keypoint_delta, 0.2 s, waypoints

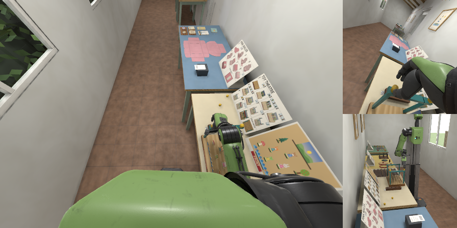R 250 613 294, 4 99 15, 23 -16 96, 31, tips 15 24 125, 24 70 126, 7 70 125, -10 40 66. Base. Camera 1684, 0 86 51, 100 0 0

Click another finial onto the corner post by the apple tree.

R500500500501499504499501496t500500500i500500500m500500500r500500500
